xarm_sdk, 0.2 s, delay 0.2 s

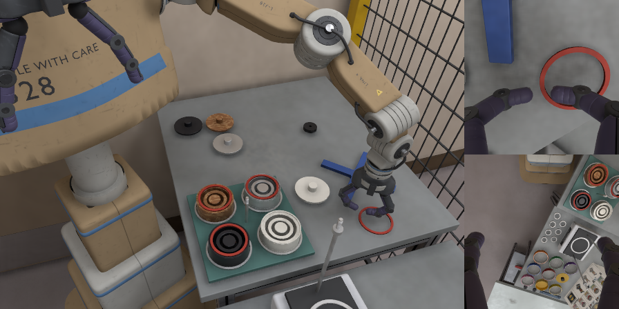R 282 -35 512, 0 0 -100, 0 100 0, 126, tips 0 -74 146, 0 74 147. L 430 482 17, -1 0 -100, 89 45 -1, 18, tips 0 17 130, 0 -17 130. Base. Camera 660 -111 740, -57 45 -69, 63 78 -1
right.set_servo_cartesian([281.6, -34.6, 511.6, -179.9, -0.1, -180.0])
right.set_gripper_position(850)
right.move_thumb(0.0, -74.4, 146.1)
right.move_index(0.0, 73.6, 146.7)
left.set_servo_cartesian([430.1, 482.3, 16.9, -179.6, 0.1, 116.6])
left.set_gripper_position(119)
left.move_thumb(0.0, 17.4, 129.8)
left.move_index(0.0, -16.8, 130.3)
base.move(0.0, 0.0, 0.0)

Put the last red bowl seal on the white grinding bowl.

right.set_servo_cartesian([281.7, -34.7, 511.4, -179.9, -0.1, -180.0])
left.set_servo_cartesian([430.5, 483.6, 3.2, -179.7, 0.0, 116.7])
left.set_gripper_position(118)
left.move_index(0.0, -16.6, 130.2)
base.move(0.0, 0.1, 0.0)
